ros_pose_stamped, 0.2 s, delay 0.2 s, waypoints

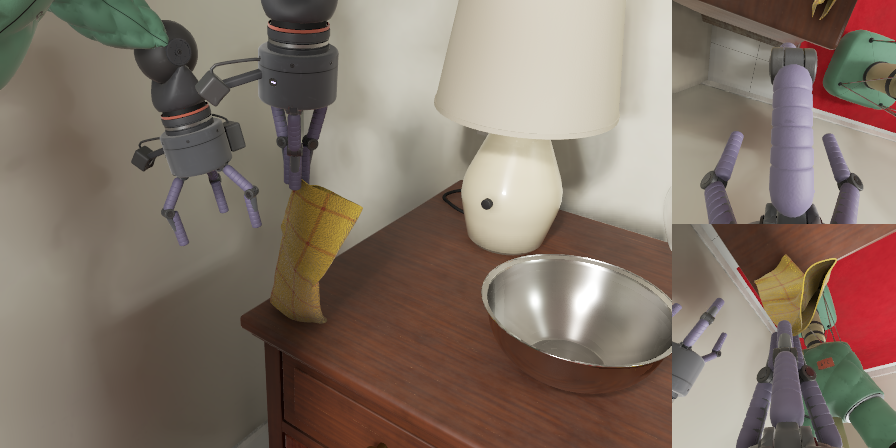R 564 -59 1109, -1 3 -100, 9 -100 -4, 4. L 587 102 978, 9 -23 -97, -71 -70 10, 102. Camera 58 -523 1413, 69 55 -47, 63 -78 1
right_pose: {position: {x: 0.5642, y: -0.0587, z: 1.1092}, orientation: {x: -0.999, y: -0.044, z: 0.003, w: 0.017}}
right_gripper: {position: 0.0041}
left_pose: {position: {x: 0.5868, y: 0.1018, z: 0.9781}, orientation: {x: 0.918, y: -0.377, z: 0.085, w: 0.088}}
left_gripper: {position: 0.1020}

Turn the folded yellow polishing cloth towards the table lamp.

right_pose: {position: {x: 0.4907, y: -0.0847, z: 1.1267}, orientation: {x: -1.000, y: -0.018, z: 0.001, w: 0.000}}
right_gripper: {position: 0.0000}
left_pose: {position: {x: 0.5873, y: 0.1015, z: 0.9785}, orientation: {x: 0.919, y: -0.376, z: 0.084, w: 0.087}}
